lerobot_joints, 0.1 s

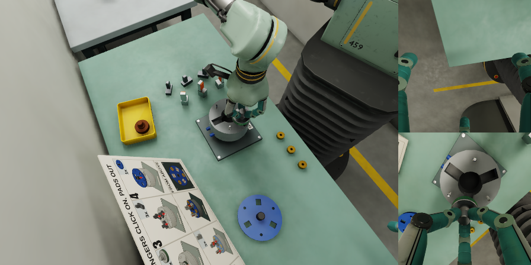R joints 111 36 -97 109 -107 109 51, 450 -151 165, 0 0 -100, -97 23 0, 11, tips 0 -14 146, 11 7 146, -12 7 147. L joints 121 50 -105 96 -111 120 -86, 486 304 217, 0 0 -100, 0 -100 0, 142, tips 0 82 147, 71 -41 147, -71 -41 147. Torso joints 281. Base. Camera 731 3 689, -28 -34 -90, -68 73 -6
{"right_j1.pos": 111.2, "right_j2.pos": 36.2, "right_j3.pos": -97.0, "right_j4.pos": 109.5, "right_j5.pos": -107.2, "right_j6.pos": 108.8, "right_j7.pos": 50.8, "right_grip.pos": 8, "right_thumb_x.pos": 0.0, "right_thumb_y.pos": -14.2, "right_thumb_z.pos": 146.1, "right_index_x.pos": 11.4, "right_index_y.pos": 7.0, "right_index_z.pos": 146.2, "right_middle_x.pos": -11.6, "right_middle_y.pos": 6.6, "right_middle_z.pos": 146.7, "left_j1.pos": 120.7, "left_j2.pos": 49.6, "left_j3.pos": -104.8, "left_j4.pos": 95.5, "left_j5.pos": -110.6, "left_j6.pos": 119.9, "left_j7.pos": -86.2, "left_grip.pos": 100, "left_thumb_x.pos": 0.0, "left_thumb_y.pos": 82.0, "left_thumb_z.pos": 146.6, "left_index_x.pos": 71.1, "left_index_y.pos": -41.0, "left_index_z.pos": 146.5, "left_middle_x.pos": -71.1, "left_middle_y.pos": -41.0, "left_middle_z.pos": 146.5, "t1.pos": 280.7, "forward.pos": 0.0, "left.pos": 0.0, "turn_left.pos": 0.0}

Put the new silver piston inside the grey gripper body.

{"right_j1.pos": 110.6, "right_j2.pos": 41.6, "right_j3.pos": -98.4, "right_j4.pos": 111.3, "right_j5.pos": -108.9, "right_j6.pos": 108.8, "right_j7.pos": 53.0, "right_grip.pos": 0, "right_thumb_x.pos": 0.0, "right_thumb_y.pos": 3.9, "right_thumb_z.pos": 136.2, "right_index_x.pos": -9.9, "right_index_y.pos": -6.1, "right_index_z.pos": 130.9, "right_middle_x.pos": 11.7, "right_middle_y.pos": -7.4, "right_middle_z.pos": 130.3, "left_j1.pos": 120.7, "left_j2.pos": 49.6, "left_j3.pos": -104.8, "left_j4.pos": 95.5, "left_j5.pos": -110.7, "left_j6.pos": 119.9, "left_j7.pos": -86.2, "left_grip.pos": 100, "left_thumb_x.pos": 0.0, "left_thumb_y.pos": 82.0, "left_thumb_z.pos": 146.6, "left_index_x.pos": 71.1, "left_index_y.pos": -41.0, "left_index_z.pos": 146.5, "left_middle_x.pos": -71.1, "left_middle_y.pos": -41.0, "left_middle_z.pos": 146.5, "t1.pos": 280.7, "forward.pos": 0.1, "left.pos": 0.0, "turn_left.pos": 0.0}
